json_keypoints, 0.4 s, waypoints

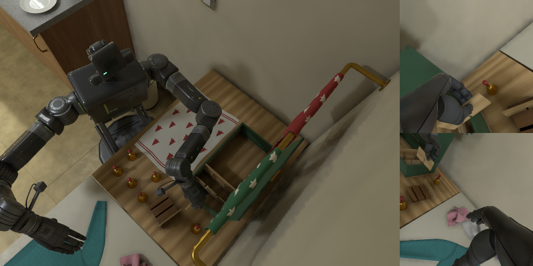R 520 -381 1062, 0 0 -100, 85 52 0, 96, tips 15 -12 123, 21 106 124, 4 106 125, -13 107 122, -28 104 102. L 643 47 938, 0 0 -100, -98 -20 0, 0, tips 15 -41 123, 23 -56 125, 6 -55 125, -10 -42 56, -22 -42 51. Base. Camera 785 -97 2052, -32 28 -91, 54 84 7
{"right": {"points": [519.6, -381.1, 1182.3, 470.1, -411.2, 1062.3, 569.2, -350.9, 1062.3], "thumb": [15.0, -12.0, 123.1], "index": [21.1, 105.7, 124.2], "middle": [4.0, 106.3, 125.3], "ring": [-12.5, 106.8, 121.6], "little": [-28.2, 104.4, 102.2]}, "left": {"points": [643.9, 47.2, 1058.1, 633.6, 45.0, 938.2, 653.2, 49.0, 938.1], "thumb": [15.3, -40.7, 122.8], "index": [22.8, -55.8, 124.8], "middle": [5.7, -55.0, 124.6], "ring": [-10.5, -42.0, 55.9], "little": [-22.0, -42.0, 50.7]}, "base": [0.0, 0.0, 0.000]}

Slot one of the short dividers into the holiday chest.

{"right": {"points": [519.8, -381.0, 1182.4, 470.4, -411.1, 1062.3, 569.5, -350.8, 1062.4], "thumb": [14.9, -11.9, 123.1], "index": [21.1, 105.6, 124.3], "middle": [3.9, 106.2, 125.3], "ring": [-12.6, 106.7, 121.6], "little": [-28.2, 104.3, 102.2]}, "left": {"points": [670.8, 143.5, 1042.4, 661.2, 140.9, 922.4, 680.5, 146.2, 922.4], "thumb": [18.1, -58.2, 114.6], "index": [21.4, -47.2, 121.6], "middle": [5.3, -45.9, 120.3], "ring": [-10.2, -41.9, 56.1], "little": [-21.4, -41.5, 51.5]}}
